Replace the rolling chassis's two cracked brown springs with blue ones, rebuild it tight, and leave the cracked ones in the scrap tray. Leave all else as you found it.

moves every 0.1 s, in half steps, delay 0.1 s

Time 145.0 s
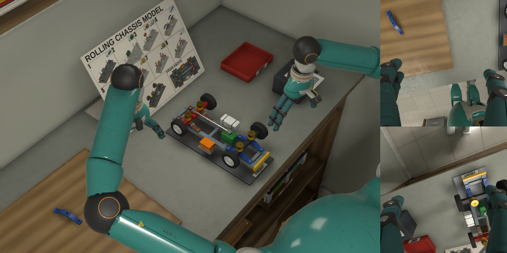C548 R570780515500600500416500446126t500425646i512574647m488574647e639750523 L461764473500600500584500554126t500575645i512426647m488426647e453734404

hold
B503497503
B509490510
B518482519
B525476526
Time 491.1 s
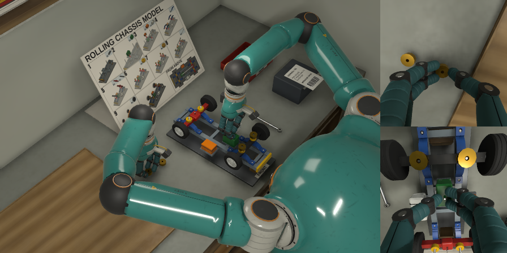C548 R527803520499600499438499422003t500489645i512510646m488510646e582747572 L463823499500600500451500413012t500515645i512486647m488486646e456751426

L518440523e509470517
Rm500513504 L522430528
L525426532
Rm500514504 L527424534
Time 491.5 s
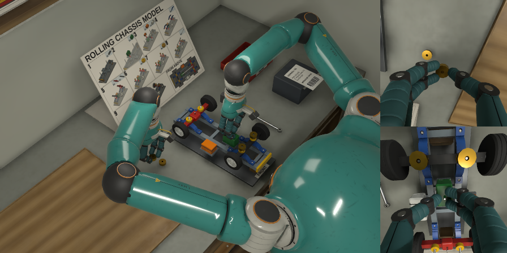C548 R527804520499600499438499422004t500488645i512510646m488510646e582747572 L467809504500600500451500413012t500515645i512486647m488486646e458745430

L531432538
Ri500511505 L536446543
L541464553
L547484560
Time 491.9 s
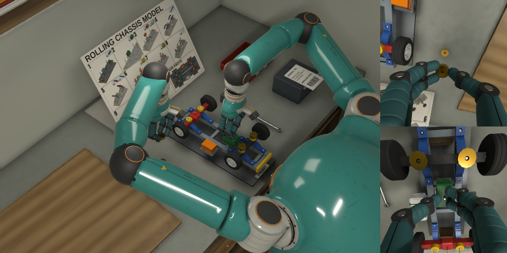C548 R527803520499600499438499422005t500488645i512510646m488511646e582747572 L475796513500600500451500413012t500515645i512486647m488486646e462739438

L554496566
L554500568
Rm500512505 L558498567
L560498565
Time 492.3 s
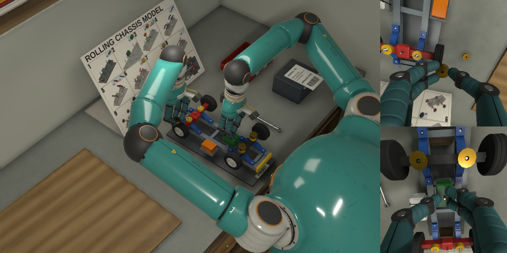C548 R527803520499600499438499422005t500488645i512510646m488512646e582747572 L486794527501600499451500413012t500515645i512486647m488486646e468738453

Rm500511504 L560500565
Rm500511504 L556502566
L549504558
Ri500512504 L538508545
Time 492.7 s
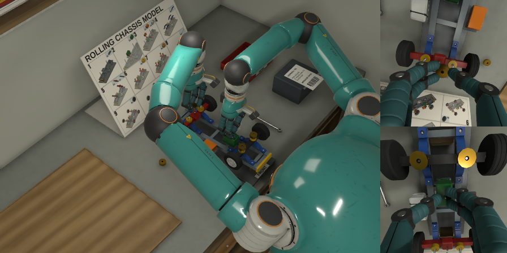C548 R527803520499600499438499422005t500488645i512510647m488511647e582747572 L499794541501600499451500413012t500515645i512486647m488486646e479739468

Rm500510504 L523512530
L509516517
L503516508
L498512504502500500500
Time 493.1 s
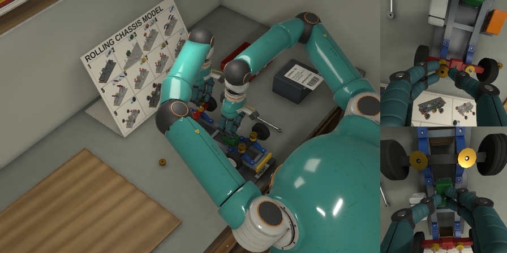C548 R527803520499600499438499422005t500488645i512510647m488511647e582747572 L504797547500600500451500413012t500515645i512486647m488486646e486741475

Rm500510504 L498506502
hold
Rm500509504 L498502500
hold
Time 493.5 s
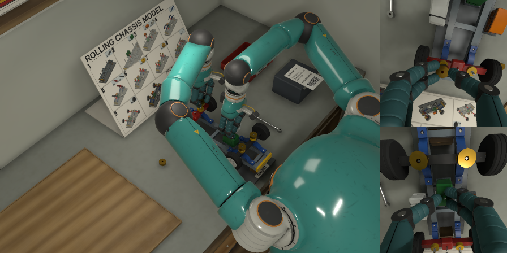C548 R527803520499600499438499422005t500488645i512510647m488511647e582747572 L504798547500600500451500413012t500515645i512486647m488486646e485741475

Ri500513504
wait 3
Rm500508504
hold
hold
Ri500514504 L496504500
Rm500508503 L494504500
L494506500
L498506502
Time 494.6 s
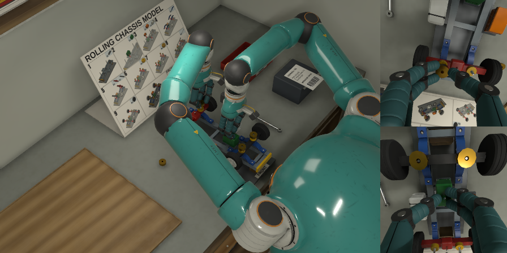C548 R527803520499600499438499422005t500488645i512510647m488511647e582747572 L503798547500600500451500413012t500515645i512486647m488486646e485742474

L498506502
L498504500
L498504500
Rm500507503 L498506502
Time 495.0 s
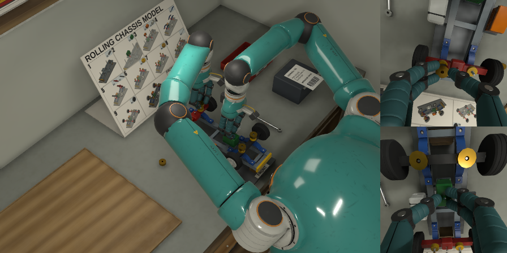C548 R527803520499600499438499422005t500488645i512510646m488511647e582747572 L503799547500600500451501413012t500515645i512486647m488486646e485742474

L498508502
L498508500
hold
hold
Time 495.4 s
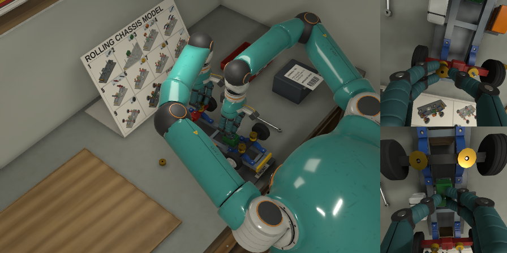C548 R527803520499600499438499422005t500488645i512510646m488511647e582747572 L503800547500600500451501413012t500515645i512486647m488486646e485742474

Rm500506503 L496504500
hold
L496506500
L498506500
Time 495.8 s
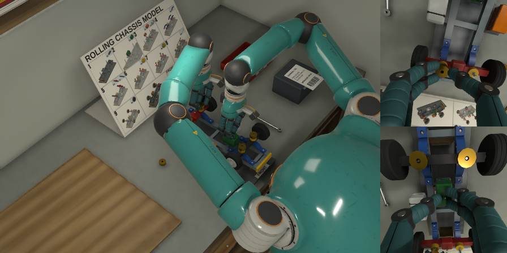C548 R527803520499600499438499422005t500488645i512510646m488511647e582747572 L503800547500600501451501413012t500515645i512486647m488486646e485743474

L498506500
Lt500487495i500514495m500510496
hold
Rm500505503
L496502500498504500500t500484493i500516493m500512495
L496502500498520500500t500480490i500519491m500516493
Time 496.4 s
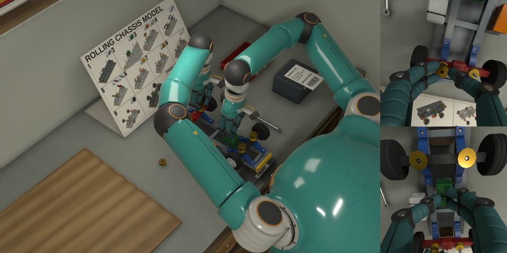C548 R527803520499600499438498422005t500488645i512510646m488511647e582747572 L503801547500600501451501413012t500515645i512485647m488486646e484743474

L498502502500540500500t500479490i500520491
L496502502500562500500
L496502502500582500500
L496502502500590500500
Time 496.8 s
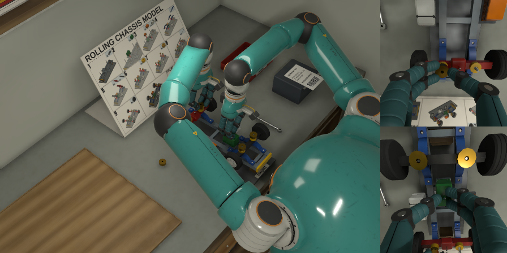C548 R527803520499600499438499422005t500488645i512510646m488511647e582747572 L503801547500600500429500430011t500515645i512486647m488486646e485744475

L498502502500592500500
L498502502500592500500
Rm500505503 L498502502500592500500
L498504502500590500500
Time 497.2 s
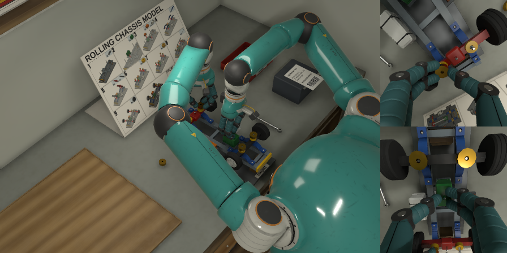C548 R527803520499600499438498422005t500488645i512510646m488511647e582747572 L503801548501600500400500491011t500515645i512486646m488486646e484746475

L498504502500590500500
Rm500504503 L498502502500592500500
L498502502500592500500
L498504502500590500500e502500500
